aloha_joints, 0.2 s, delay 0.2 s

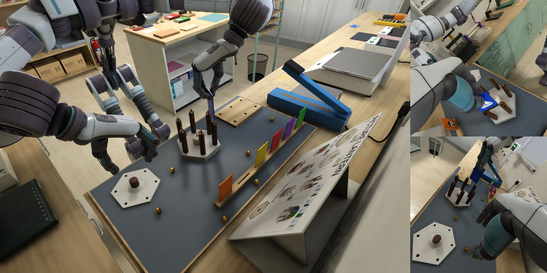R joints 92 57 -52 89 105 -83 -53, 742 -326 214, 0 0 -100, 17 99 0, 62, tips 21 17 153, 30 99 155, 5 99 155. L joints 112 35 -80 91 119 -77 -60, 690 7 238, -1 -3 -100, 41 91 -3, 0, tips 21 -47 153, 28 -64 155, 5 -65 154. Torso joints 433. Base. Camera 1161 -437 610, -57 49 -66, 70 71 -7
[1.958, 0.604, -1.390, 1.597, 2.074, -1.339, -1.051, 0.00, 0.021, -0.047, 0.153, 0.028, -0.064, 0.155, 0.005, -0.065, 0.154, 1.600, 0.986, -0.904, 1.545, 1.830, -1.447, -0.921, 0.52, 0.021, 0.017, 0.153, 0.030, 0.099, 0.155, 0.005, 0.099, 0.155, 0.433, 0.000, 0.000, 0.000]

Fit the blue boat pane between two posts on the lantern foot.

[1.948, 0.604, -1.391, 1.597, 2.066, -1.334, -1.055, 0.00, 0.026, -0.068, 0.145, 0.029, -0.049, 0.149, 0.006, -0.060, 0.151, 1.600, 0.986, -0.904, 1.545, 1.830, -1.447, -0.920, 0.52, 0.021, 0.017, 0.153, 0.030, 0.098, 0.155, 0.006, 0.099, 0.154, 0.433, 0.000, 0.000, 0.000]
